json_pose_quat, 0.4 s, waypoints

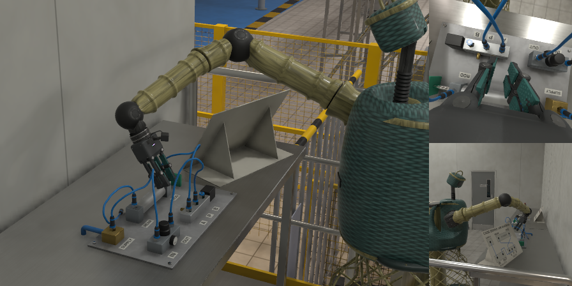R 740 -22 135, -48 12 -87, 41 90 -11, 26. Base. Camera 526 1764 1036, 3 -92 -40, -100 -5 3
{"arm": {"position": [0.740, -0.022, 0.135], "rotation": [0.258, -0.219, -0.941, -0.003], "gripper": 0.026}, "base": [0.000, 0.000, 0.000]}

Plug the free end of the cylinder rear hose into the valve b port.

{"arm": {"position": [0.794, -0.029, 0.171], "rotation": [0.125, -0.359, -0.919, 0.105]}}
